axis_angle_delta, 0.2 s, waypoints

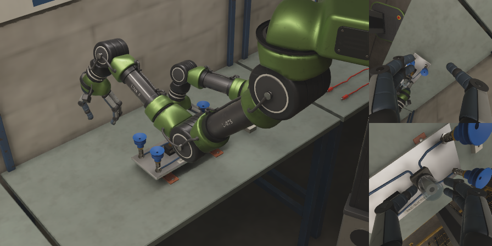R 568 -287 123, -28 -25 -93, -69 -62 38, 52, tips 0 -35 145, 12 34 147, -12 34 147. L 690 55 350, -7 -1 -100, 98 17 -7, 64, tips 0 41 145, 12 -40 146, -12 -40 146. Base. Camera -142 1070 1284, 38 -70 -60, -89 -46 -2

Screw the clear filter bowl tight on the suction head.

right position: 0.0 0.2 0.0; rotation: 0.00 0.00 1.00 38.0; gripper: 5.4; thumb: 0.0 -0.1 0.1; index: 0.0 0.2 0.0; middle: 0.0 0.1 0.0
left position: 0.0 0.0 0.0; gripper: 6.4; thumb: 0.0 0.0 0.0; index: 0.0 0.0 0.0; middle: 0.0 0.0 0.0
base: 0.0 0.0 0.0
